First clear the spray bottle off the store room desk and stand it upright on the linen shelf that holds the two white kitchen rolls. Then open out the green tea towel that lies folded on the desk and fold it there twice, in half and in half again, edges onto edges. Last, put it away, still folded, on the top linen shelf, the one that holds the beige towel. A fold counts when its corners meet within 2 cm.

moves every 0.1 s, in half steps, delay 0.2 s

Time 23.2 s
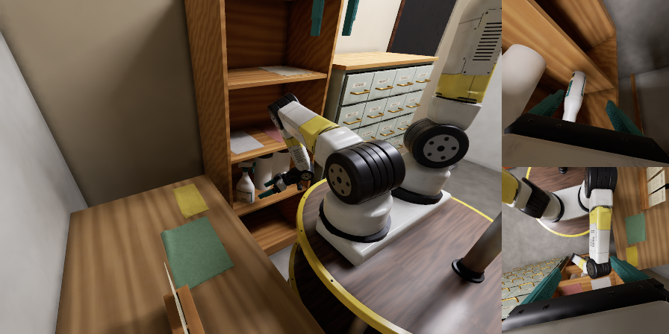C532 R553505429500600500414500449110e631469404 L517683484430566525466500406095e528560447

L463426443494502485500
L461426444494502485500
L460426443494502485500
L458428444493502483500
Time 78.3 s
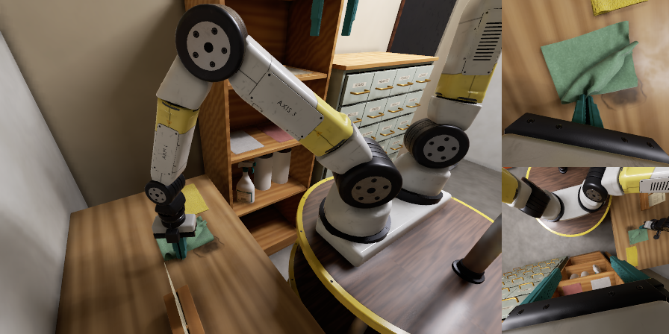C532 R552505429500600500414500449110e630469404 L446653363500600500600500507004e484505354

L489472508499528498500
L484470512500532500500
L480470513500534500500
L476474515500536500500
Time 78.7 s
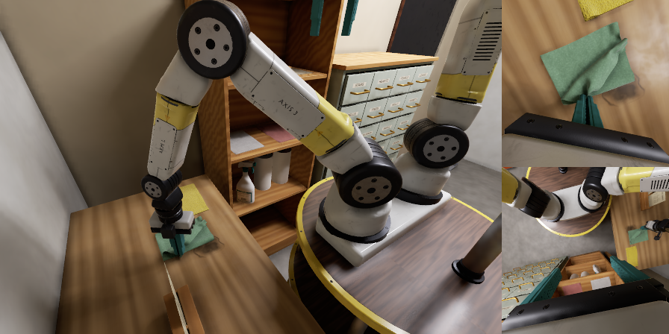C532 R552505429500600500414500449110e631469404 L443648365500600500599500488004e486503353

L476480515500536500500
L473488517500534500500
L473494520500534500500
L473500517501534502500
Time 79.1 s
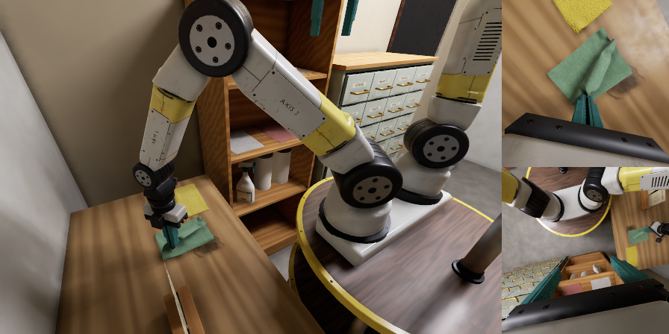C532 R552505429500600500414500449110e631469404 L438644368501600500592499462004e485504352

L475506516501534502500
L476514515500534500500e478528494
L479518515500534500500e476532495
L481522511501534502500e479530498
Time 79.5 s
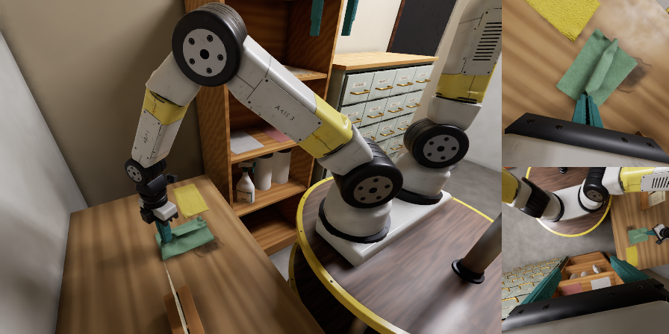C532 R552505429500600500414500449110e631469404 L431645372500600500579500439004e482508351

L487522510500532503500e482528499
L492516506498524501500
L498510501500516500500
L500504500
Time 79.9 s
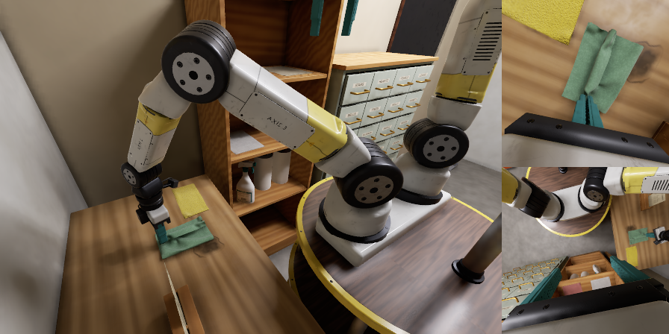C532 R552505429500600500414500449110e631469404 L427650375500600499562499421004e478514351

L503500500500502500500
hold
L502498499
hold
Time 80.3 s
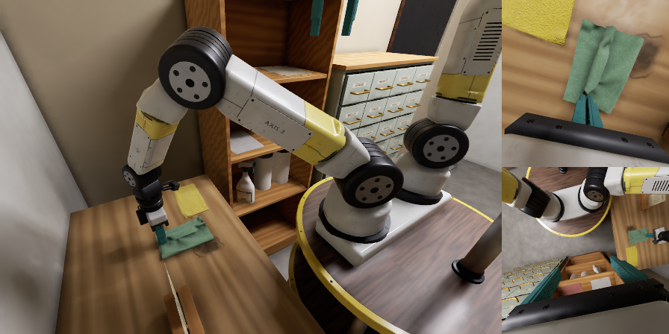C532 R552505429500600500414500449110e631469404 L427651375500600499558499418004e477515350

hold
L503498500500500500532
hold
hold
hold
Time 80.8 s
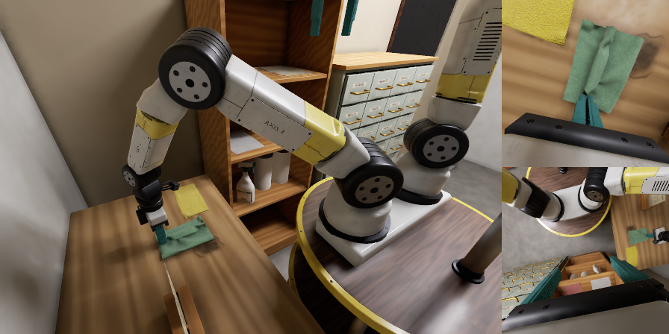C532 R552505429500600500414500449110e631469404 L427651375500600499558499418004e477515350

hold
hold
L502496499
L501482504
